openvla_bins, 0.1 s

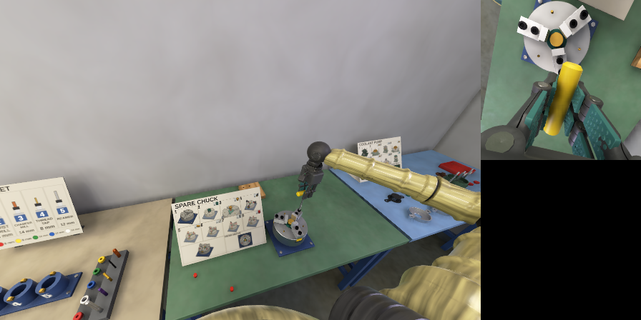R 314 159 778, 0 83 56, -33 -53 78, 20. Base. Camera 834, 0 -82 -57

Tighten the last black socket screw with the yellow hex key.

128 128 128 128 159 150 0 128 128 128
